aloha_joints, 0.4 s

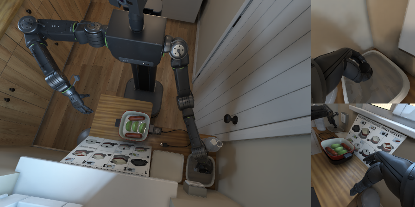R joints 101 91 -110 133 95 -41 22, 383 -226 195, -17 38 -91, 91 41 0, 81, tips 13 -10 103, 18 89 104, 3 89 105, -10 90 102, -24 88 86. L joints 40 19 9 57 -17 -65 74, 653 494 54, 39 -6 -92, -16 -99 0, 30, tips 12 -19 104, 20 -61 105, 5 -63 105, -8 -34 50, -18 -34 45. Torso joints 762. Base. Camera 581 132 1007, -30 1 -95, -15 99 6
[0.706, 0.338, 0.155, 0.990, -0.296, -1.139, 1.297, 0.37, 0.012, -0.019, 0.104, 0.020, -0.061, 0.105, 0.005, -0.063, 0.105, -0.008, -0.034, 0.050, -0.018, -0.034, 0.045, 1.771, 1.590, -1.925, 2.325, 1.651, -0.719, 0.377, 1.00, 0.013, -0.010, 0.103, 0.018, 0.089, 0.104, 0.003, 0.089, 0.105, -0.010, 0.090, 0.102, -0.024, 0.088, 0.086, 0.762, 0.000, 0.000, 0.000]

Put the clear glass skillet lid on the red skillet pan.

[0.697, 0.334, 0.160, 1.084, -0.289, -1.219, 1.270, 0.18, 0.014, -0.039, 0.098, 0.018, -0.049, 0.102, 0.005, -0.055, 0.102, -0.008, -0.035, 0.048, -0.018, -0.036, 0.042, 1.770, 1.591, -1.926, 2.326, 1.651, -0.719, 0.377, 1.00, 0.013, -0.011, 0.103, 0.018, 0.089, 0.104, 0.003, 0.089, 0.105, -0.010, 0.090, 0.102, -0.023, 0.087, 0.086, 0.762, 0.000, 0.000, 0.000]
